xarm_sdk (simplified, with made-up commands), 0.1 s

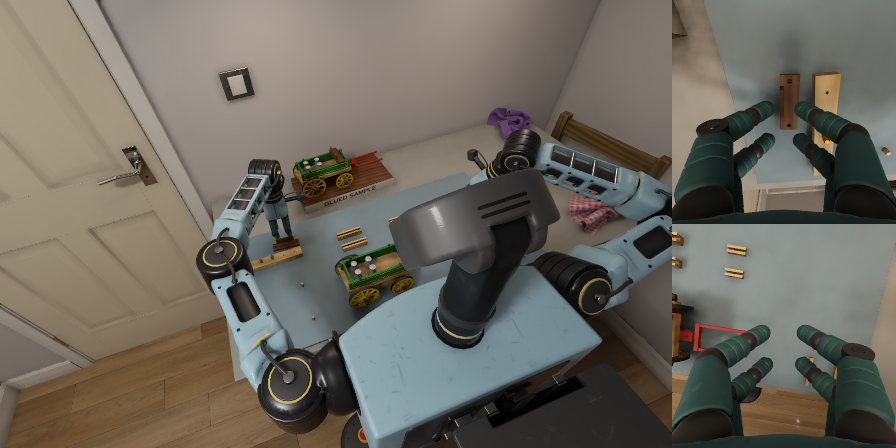R 401 -306 986, 34 6 -94, 17 -98 0, 24, tips 19 -20 131, 19 20 131, -19 20 131, -19 -20 131. L 613 182 878, -1 0 -100, -99 10 1, 18, tips 19 17 131, 19 -17 131, -19 -17 131, -19 17 131. Base. Camera -99 189 1629, 66 -16 -74, -33 -94 -8
right.set_servo_cartesian([401.1, -306.4, 985.5, 180.0, -20.0, 10.0])
right.set_gripper_position(184)
right.move_thumb(18.9, -20.3, 131.0)
right.move_index(18.6, 20.0, 131.3)
right.move_middle(-18.6, 19.6, 130.9)
right.move_ring(-18.6, -19.7, 130.8)
left.set_servo_cartesian([613.4, 181.6, 877.6, 179.4, 0.0, -95.8])
left.set_gripper_position(139)
left.move_thumb(18.6, 17.3, 131.0)
left.move_index(18.6, -17.2, 131.1)
left.move_middle(-18.6, -17.2, 130.8)
left.move_ring(-18.6, 17.5, 131.2)
base.move(0.0, 0.0, 0.0)

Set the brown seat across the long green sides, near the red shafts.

right.set_servo_cartesian([401.1, -306.5, 985.5, 180.0, -20.0, 10.0])
right.move_thumb(18.9, -20.6, 131.0)
right.move_index(18.6, 19.5, 131.3)
right.move_middle(-18.6, 19.5, 130.9)
right.move_ring(-18.6, -19.2, 130.8)
left.set_servo_cartesian([615.4, 183.2, 858.2, 180.3, 0.2, -95.2])
left.set_gripper_position(140)
left.move_thumb(18.6, 17.6, 130.6)
left.move_index(18.6, -17.2, 131.3)
left.move_middle(-18.6, -17.4, 130.9)
left.move_ring(-18.6, 17.3, 131.3)
base.move(0.1, 0.0, 0.0)
